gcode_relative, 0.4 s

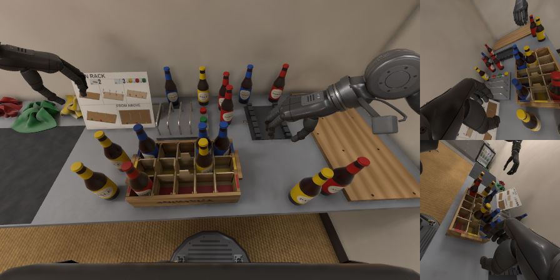R 351 -197 1083, 4 2 -100, 29 96 3, 43, tips 15 18 124, 21 76 125, 4 76 126, -13 76 122, -28 78 110. L 442 380 1145, 5 -7 -100, -57 82 -9, 40, tips 15 -19 125, 21 -74 125, 4 -74 126, -13 -75 122, -28 -76 110. Base. Head 0 52. Camera 73 1 1424, 61 0 -79, 0 -100 0

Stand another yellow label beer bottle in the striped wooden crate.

T1 G91 G1 X-42.9 Y-70.8 Z-0.8 A-0.7 B1.2 C-2.1 S43.9
T1 M100 (thumb) -0.1 -1.0 0.0
T2 G91 G1 X-0.7 Y-0.5 Z0.4 A0.0 B0.0 C0.0 S40.2
